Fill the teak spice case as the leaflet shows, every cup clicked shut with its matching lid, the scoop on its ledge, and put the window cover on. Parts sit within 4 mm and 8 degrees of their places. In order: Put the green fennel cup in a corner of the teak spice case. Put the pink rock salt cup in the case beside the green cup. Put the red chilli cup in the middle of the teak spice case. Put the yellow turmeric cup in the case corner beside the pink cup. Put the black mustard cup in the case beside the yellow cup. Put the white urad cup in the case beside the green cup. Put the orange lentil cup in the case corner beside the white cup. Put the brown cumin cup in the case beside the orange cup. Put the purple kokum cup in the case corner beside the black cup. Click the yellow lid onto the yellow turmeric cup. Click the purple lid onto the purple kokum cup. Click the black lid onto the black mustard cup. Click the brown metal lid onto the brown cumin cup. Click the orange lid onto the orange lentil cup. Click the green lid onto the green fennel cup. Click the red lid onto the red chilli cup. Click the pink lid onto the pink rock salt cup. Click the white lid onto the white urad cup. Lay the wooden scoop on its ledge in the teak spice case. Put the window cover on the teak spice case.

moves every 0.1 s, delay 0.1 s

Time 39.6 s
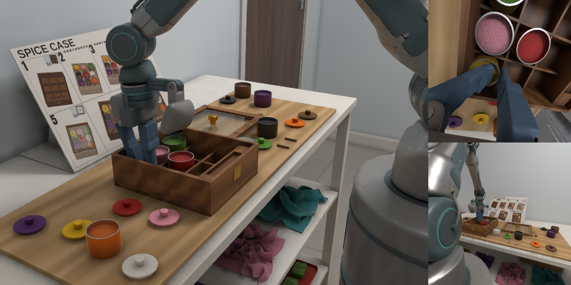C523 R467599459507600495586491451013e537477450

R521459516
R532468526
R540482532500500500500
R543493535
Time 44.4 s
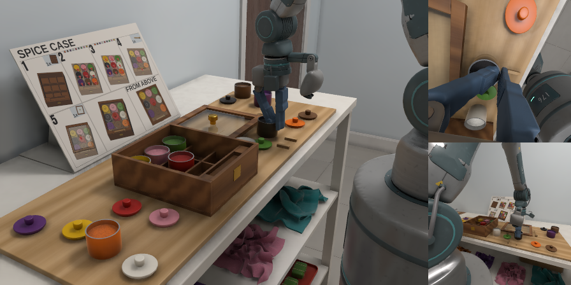C523 R541602523507600496587492451004e574464478

R495450492501501502500
R485456480501501502500
R474469468501500502500
R467484460501499502500
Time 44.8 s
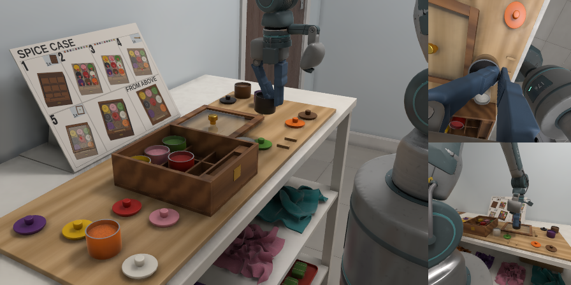C523 R537583518504600498586495450004e581458466

R465492456501500502500
R465497455500500503500
R464498456500500503500
R464498456500500504500
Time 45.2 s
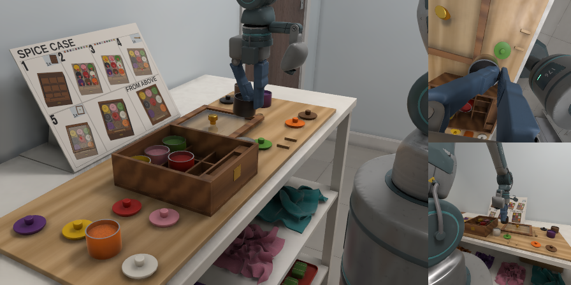C523 R524580502502600500587498450004e581456457

R464498456501500504500
R464498456
R464498456501500503500
R464499456501500503500
